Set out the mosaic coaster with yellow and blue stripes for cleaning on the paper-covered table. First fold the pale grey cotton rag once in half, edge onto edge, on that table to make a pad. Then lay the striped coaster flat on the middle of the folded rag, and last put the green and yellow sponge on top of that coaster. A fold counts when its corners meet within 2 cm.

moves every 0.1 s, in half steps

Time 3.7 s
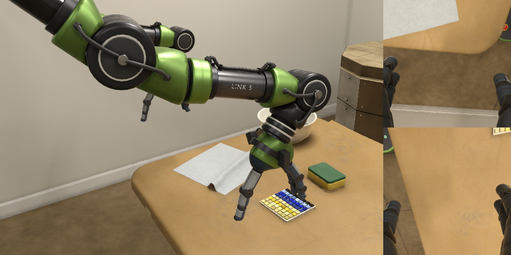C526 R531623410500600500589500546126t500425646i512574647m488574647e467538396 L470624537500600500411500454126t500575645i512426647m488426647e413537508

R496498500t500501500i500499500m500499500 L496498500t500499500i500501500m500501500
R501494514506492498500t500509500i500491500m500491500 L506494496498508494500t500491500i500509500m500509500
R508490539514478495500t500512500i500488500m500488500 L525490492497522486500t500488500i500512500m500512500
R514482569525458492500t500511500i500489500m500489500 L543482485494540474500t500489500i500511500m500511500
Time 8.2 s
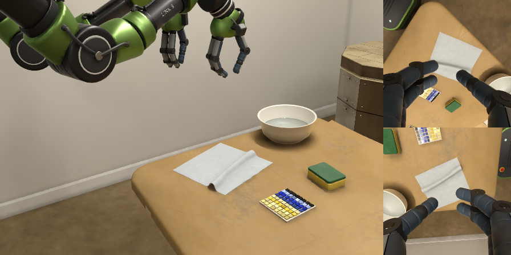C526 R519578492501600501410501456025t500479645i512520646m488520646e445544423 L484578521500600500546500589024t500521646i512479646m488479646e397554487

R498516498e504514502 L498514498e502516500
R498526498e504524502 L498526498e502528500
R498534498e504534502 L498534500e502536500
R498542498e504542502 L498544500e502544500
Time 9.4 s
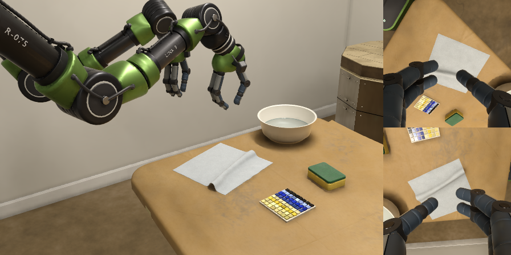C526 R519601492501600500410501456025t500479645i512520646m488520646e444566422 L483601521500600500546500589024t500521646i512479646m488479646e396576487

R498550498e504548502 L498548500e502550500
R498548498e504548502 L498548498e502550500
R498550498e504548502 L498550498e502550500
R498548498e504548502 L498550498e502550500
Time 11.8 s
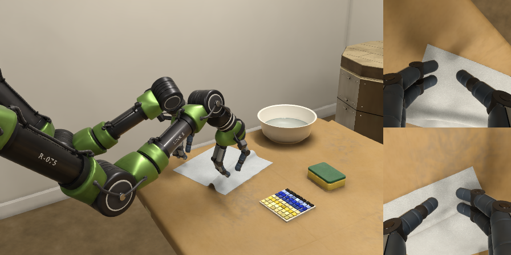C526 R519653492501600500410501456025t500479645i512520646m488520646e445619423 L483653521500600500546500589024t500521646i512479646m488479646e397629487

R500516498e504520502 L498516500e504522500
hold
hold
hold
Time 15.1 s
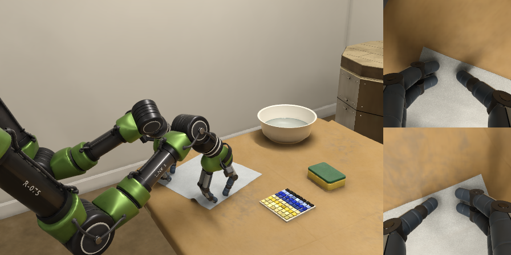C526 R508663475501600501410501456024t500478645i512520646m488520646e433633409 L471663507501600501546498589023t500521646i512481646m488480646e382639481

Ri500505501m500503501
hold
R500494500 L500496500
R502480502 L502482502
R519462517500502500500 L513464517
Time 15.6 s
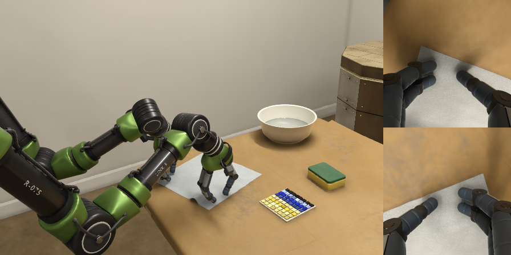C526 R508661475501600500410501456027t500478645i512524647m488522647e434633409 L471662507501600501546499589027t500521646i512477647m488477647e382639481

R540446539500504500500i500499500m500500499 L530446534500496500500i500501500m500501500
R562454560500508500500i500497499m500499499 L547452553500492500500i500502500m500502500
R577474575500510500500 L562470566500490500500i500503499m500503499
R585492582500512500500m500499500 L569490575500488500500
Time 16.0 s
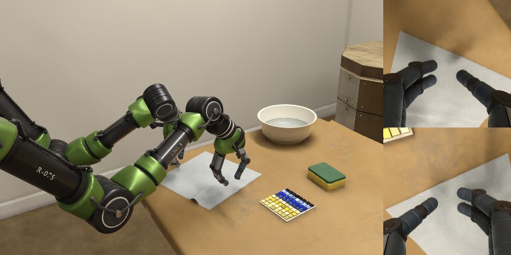C526 R517655484500600500408500460026t500478645i512522647m488521647e443625418 L478655515500600501543499590026t500521646i512478647m488478647e392634484

R587500584500512500500 L571496577500488500500
R579504577500510498500i500499500 L571500579500486500500
R572510569500506498500 L571500579500488500500
R555514554 L565506572500490498500
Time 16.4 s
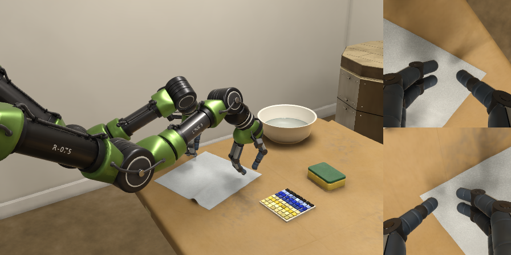C526 R533656500500600499406499466025t500478645i512521646m488521647e455609431 L492655530499600500535500594025t500521646i512479646m488480646e405627491

R542514539 L558510564
R525510524 L545514549
L534512538
L519508521
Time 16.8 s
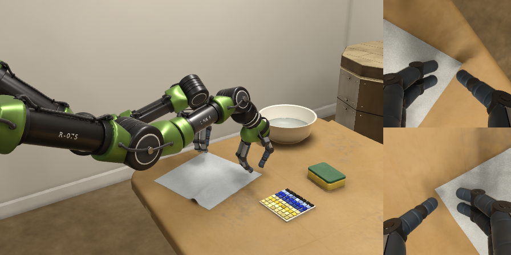C526 R538658504500600499406500466025t500478645i512521646m488521647e460599436 L500658539500600500534500594025t500521646i512479646m488480646e413620496

L509502511
hold
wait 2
R498502498 L498502498
R496510496502502500500 L496510496
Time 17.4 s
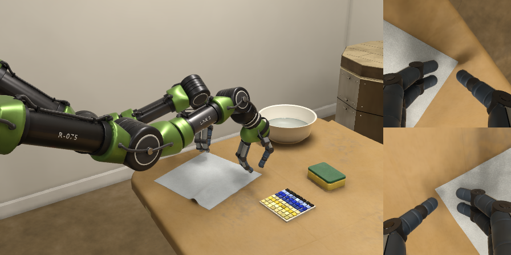C526 R538658504500600500406500466025t500478645i512521646m488521647e460599436 L501658540500600500534499594025t500521646i512479646m488480646e414619497

R496518494502502498500 L496518496
R496520494 L496520496502502500500
R498514496 L498518498
R498510498 L498512498
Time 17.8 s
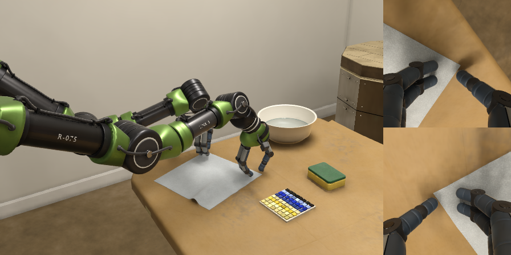C526 R537662503501600500406501467025t500478645i512521646m488521647e459601435 L501662540500600501534499594025t500521646i512479646m488480646e413620496

R496508498 L498508498500500500500
R498506498 L498506498
R498504498 L498506498
hold
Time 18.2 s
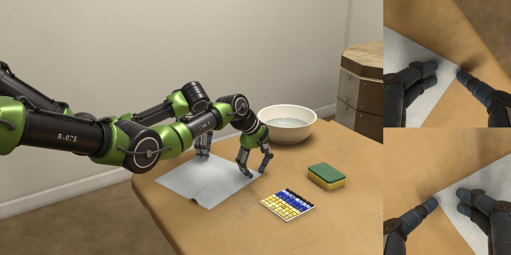C526 R537663503501600500406501467025t500478645i512520646m488520647e459600435 L501663540500600501534499594024t500521646i512480646m488480646e413620496

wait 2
R498504498 Lm500499501
L498504500i500499501
hold
R498506498
Ri500500501
hold
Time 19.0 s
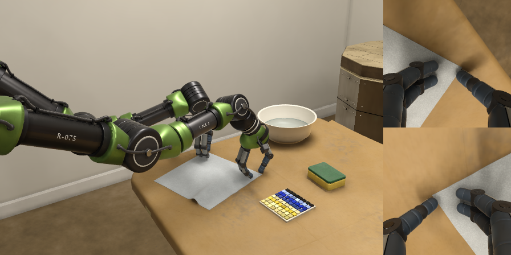C526 R537663503501600501406501467025t500478645i512520646m488520646e460600436 L501663539500600501534499594024t500521646i512480646m488480646e413620496

hold
R496506498t500505500i500495500m500496500 Lt500495500i500504501m500504501
R494504496 L496506496i500504500m500505500
R490504495i500495500m500495500 L497506492t500495500i500505500m500505500
R488504495t500505500i500496500m500496500 L495506490t500495500i500505500m500506500
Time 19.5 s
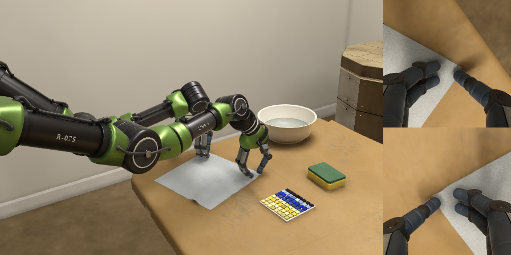C526 R537663503501600500406501467018t500482645i512517646m488517646e459601435 L500663539500600501534499594017t500518646i512483647m488483647e413620496

R488504495t500505500i500496500m500496500 L495504490t500495500i500504500
R486506493t500505500i500496500m500496500 L495504490t500495500i500504500m500504500
R486506493t500505500i500497501m500497501 L495504490t500495500i500504500m500505500
R486506493t500505500i500497501m500497501 L495504488t500495500i500504501
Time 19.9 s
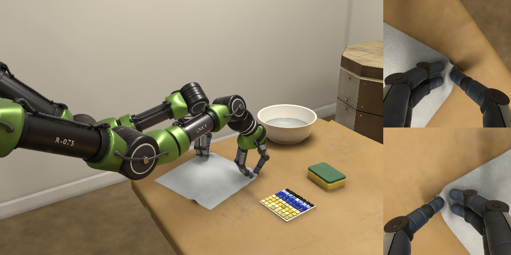C526 R535663503502600501406502467007t500487645i512511646m488512646e457604434 L500663538500600501534499594006t500512646i512488646m488489646e412621495

R488506495t500505500i500497501m500497501 L495504488t500495500i500504501m500504501
Rt500505500i500497501m500496501 L497506492t500495500i500504501m500504501
Rt500505500i500496501m500496501 Lt500495500i500504500m500504500
Rt500505500i500496500m500496500 Lt500494500i500505500m500505500
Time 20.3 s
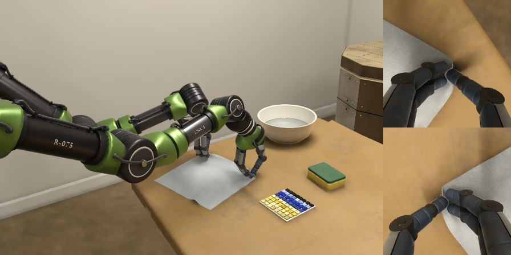C526 R534663502502600501406502467000t500492646i512506647m488506647e456605434 L500663536501600501534498594000t500508646i512493647m488494647e412621495

Rt500506500i500495500m500495500 Lt500493499i500506500m500506500
Rt500503498i500496499 Lt500498499
Rt500515492i500489495m500489495 Lt500488494i500508496m500509496
Rt500525485i500480490m500481490 Lt500477487i500517491m500517491
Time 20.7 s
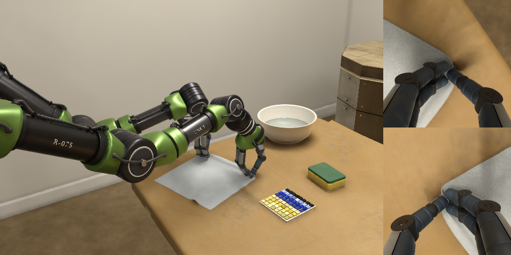C526 R534663502502600501406502467000t500492646i512505647m488504647e456605434 L500663536500600501534498594000t500508647i512495648m488495648e412621495

Rt500532480i500476486m500477486 Lt500467479i500524486m500524486
Ri500476487 L496508498t500467479m500524486
Rt500530481 Lm500524486
R496498496502500500500t500529481 L494498498502500500500
R497488492504500498500 L492488497504498496500
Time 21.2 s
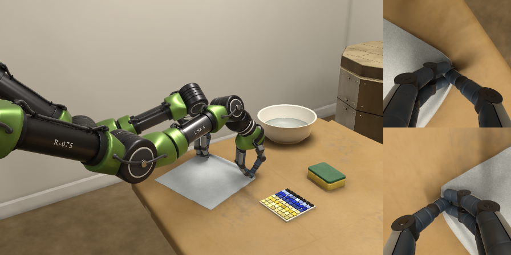C526 R534663502501600501406502467000t500494645i512504646m488503646e456605434 L499663536501600502534498594000t500506646i512495647m488496647e411621495

R497470486506500494500 L486470497506498494500
R495454478509500491500 L478452497509498491500
R496444472511500489500 L472444494511500489500
R496444470511500489500 L470446496511500489500
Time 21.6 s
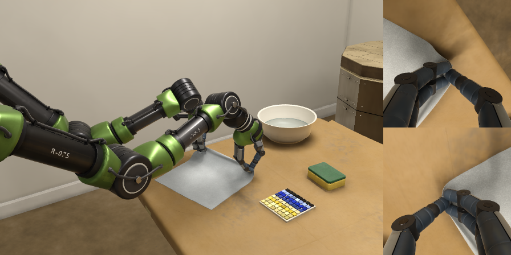C526 R533656500506600507406508467000t500495645i512504646m488503646e453612429 L497655535507600507533491594000t500506646i512495647m488495647e408625493

R498458474 L476460498509500493500
hold
R505494488500502498500m500477487
hold
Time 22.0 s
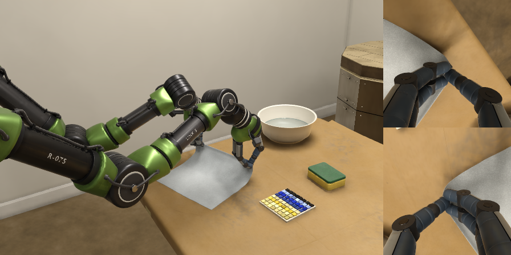C526 R532652498509599510406511467000t500495645i512504646m488504647e451616426 L495652535510599509534488593000t500506646i512495647m488495647e405627491

hold
hold
hold
R505498492
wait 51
R495484484505502492500 L484486493506498494500
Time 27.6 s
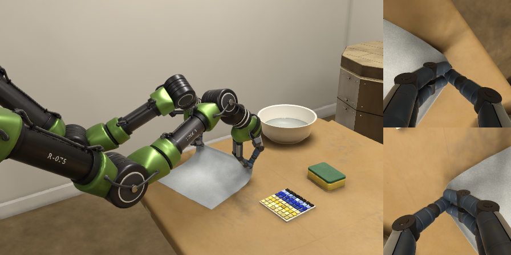C526 R532652498509599510406512467000t500496645i512503646m488504647e451616426 L495652535510599509534488593000t500505646i512495647m488495647e405627491

R482470475511502487500 L475472480513498489500
R466456466517500479500 L466456466521498483500
R457448459520500475500 L461450457525498480500
R451452455524500473500 L457452451528500476500
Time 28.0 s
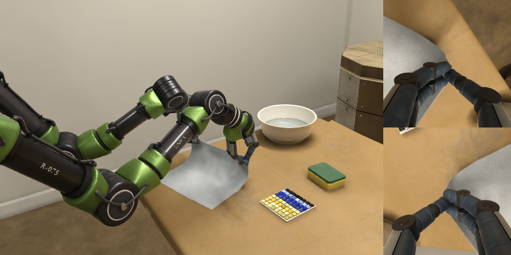C526 R528646494518596519408524468000t500496645i512503646m488504647e444624419 L491645530519596519532476592000t500505646i512495647m488495647e398631487

R447462454526500472500 L453462449528500474500
R447478454528500472500 L453478449528500472500
R449492455528500472500 L455494451528498472500
R451508455528502472500 L455512453528498472500
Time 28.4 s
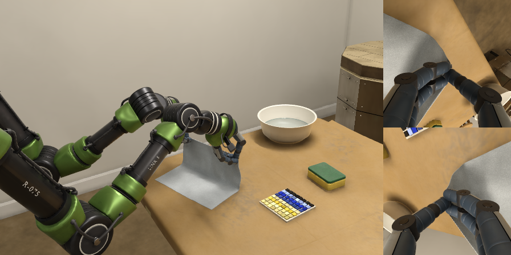C526 R519640487534588534414544474000t500496645i512504647m488504647e430635406 L484641522534588534526456586000t500505646i512495647m488495647e383638480

R453520455528502472500 L455522453528500472500
R453532455526502472500 L455532455528500474500
R455538457526500474500 L455538457526500474500
R455548459522498477500 L457548459521500479500
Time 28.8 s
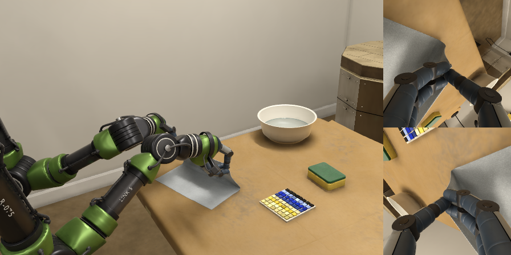C526 R512645479548574547422561483000t500496645i512504647m488504646e415642391 L477645514547574548517439577000t500505646i512495647m488495647e366642477

R458554461515498485500 L460554461515502485500
R464556468511500489500 L466556468511500491500
R472550474507500492500 L474550474507500492500
R479540481504500494500 L479540481506500494500
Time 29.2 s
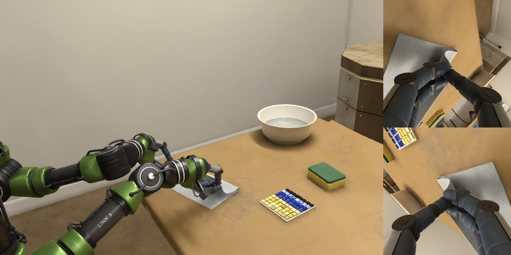C526 R505654473553566553428568488000t500496645i512504647m488504646e405643380 L471654508553566553512432572000t500505646i512495647m488495647e355643477

R485528487504500496500 L485528487
R491516491 L490516493502500498500
hold
hold
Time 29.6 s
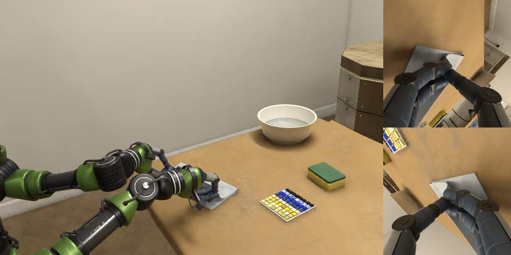C526 R504658472554565554429569489000t500496645i512504647m488503646e402643377 L469658507554564555511430571000t500504646i512495647m488495647e352643478

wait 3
R500498500
R502498500
hold
hold
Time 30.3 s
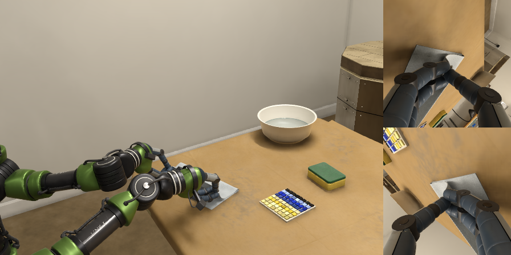C526 R504658472554565554429569489000t500496645i512504647m488503646e402643377 L469658507554564555511430571000t500504646i512495647m488495647e352643478

hold
hold
hold
hold
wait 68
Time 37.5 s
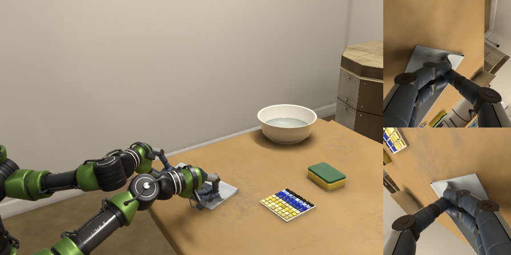C526 R504658472554565554429569489000t500496645i512504647m488503646e402643377 L469658507554564555511430571000t500504645i512495647m488495647e352643478

hold
hold
hold
hold
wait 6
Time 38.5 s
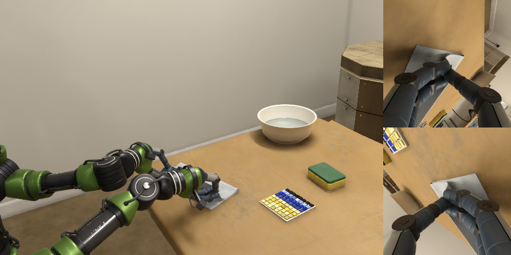C526 R504658472554565554429569489000t500496645i512504647m488503646e402643377 L469658507554564555511430571000t500504645i512495647m488495647e352643478

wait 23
R494498496 L492500493
R489500489498500502500 L489500489498500502500
R485502485496500504500 L483502483496500506500
R483504483494500506500 L481504481493500508500
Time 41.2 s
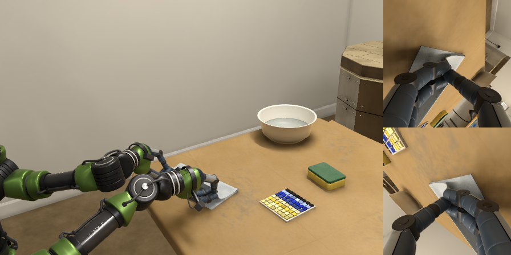C526 R503658470554566553428568488000t500496645i512504647m488503646e401643376 L468658505553565554512431572000t500504645i512495647m488495647e352643478

R483506483491500507500 L481506481491500509500
R483508485489500509500 L483506485489500509500
R487508489491500509500 L485506487489500509500
R490506493491500507500 L489506491491500507500
